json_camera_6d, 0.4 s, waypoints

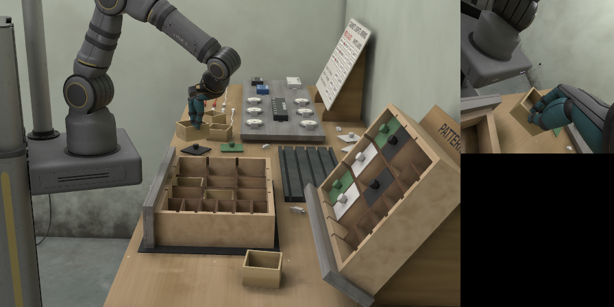R -87 -74 1599, -6 93 37, -48 -35 80, 0, tips 13 35 104, 18 44 106, 1 45 104. Base. Camera 593, 1 -95 -32
{"arm": {"position": [-0.087, -0.074, 1.599], "rotation": [-0.875, 0.135, -0.464, -0.480, -0.354, 0.802], "gripper": 0.000, "thumb": [0.013, 0.035, 0.104], "index": [0.018, 0.044, 0.106], "middle": [0.001, 0.045, 0.104]}, "base": [0.000, 0.000, 0.000]}

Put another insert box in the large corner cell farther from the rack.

{"arm": {"position": [-0.092, -0.057, 1.546], "rotation": [-0.966, 0.052, -0.255, -0.255, -0.388, 0.886], "gripper": 0.000, "thumb": [0.018, 0.073, 0.079], "index": [0.015, 0.016, 0.088], "middle": [0.005, 0.032, 0.096]}, "base": [0.000, 0.000, 0.000]}
